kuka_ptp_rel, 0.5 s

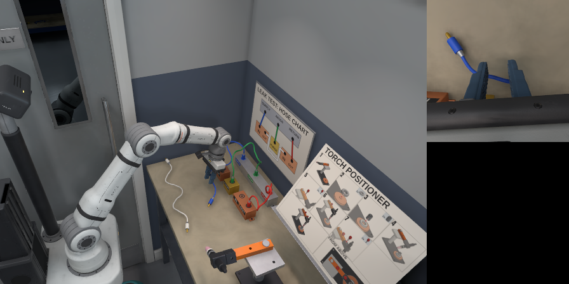R joints -19 38 80 1 75 5, 597 194 915, -22 -6 -97, -25 97 0, 26. Torso joints 407. Camera 261 -825 1975, 25 74 -62, 95 -30 4

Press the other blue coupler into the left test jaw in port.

PTP_REL {A1 1.34, A2 -2.58, A3 3.70, A4 -5.83, A5 -3.03, A6 -17.48}
